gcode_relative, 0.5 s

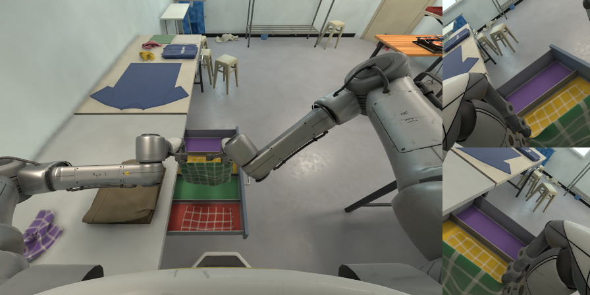R 519 -15 978, -3 6 -100, 100 9 -2, 0, tips 17 41 135, 26 55 136, 6 55 135, -11 51 132. L 518 160 981, -3 -7 -100, -100 8 3, 0, tips 17 -41 136, 26 -53 135, 6 -55 136, -11 -51 132. Base. Head 0 52. Camera 132 1 1553, 62 0 -79, 0 -100 0

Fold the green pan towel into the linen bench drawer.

T1 G91 G1 X-63.3 Y2.2 Z-15.4 A0.1 B0.4 C0.0 S0.2
T2 G91 G1 X-63.8 Y0.8 Z-14.3 A-0.3 B0.5 C0.0 S0.0
